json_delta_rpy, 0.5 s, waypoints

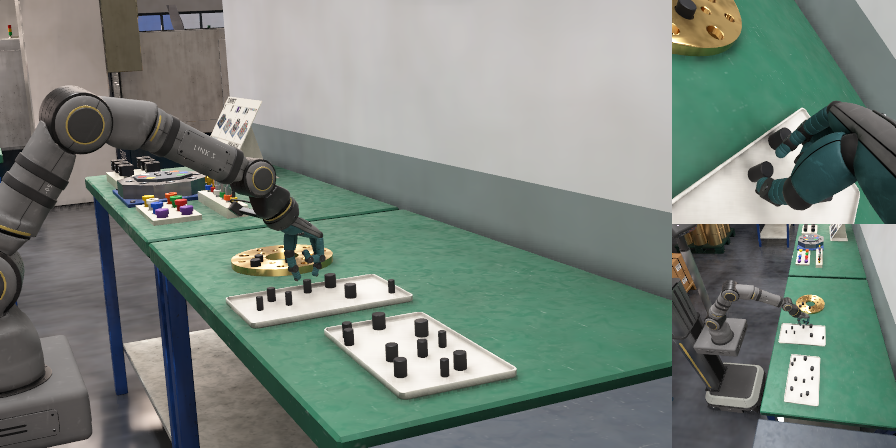R 589 103 42, 0 0 -100, 97 25 0, 14, tips 13 20 104, 13 58 105, 5 36 62. Base. Camera 71 -1336 441, 37 91 -20, 92 -38 -5

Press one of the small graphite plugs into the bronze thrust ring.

{"arm": {"position": {"x": 0.0, "y": 0.0, "z": -12.0}, "rotation": {"roll": 0.0, "pitch": 0.1, "yaw": 0.3}, "grip": 0.19, "thumb": {"thumb_x": 0.1, "thumb_y": -0.7, "thumb_z": 0.0}, "index": {"index_x": 0.3, "index_y": 0.9, "index_z": -0.1}, "middle": {"middle_x": -0.1, "middle_y": 0.3, "middle_z": -0.7}}, "base": {"forward": 0.1, "left": 0.2, "turn_left": 0.0}}
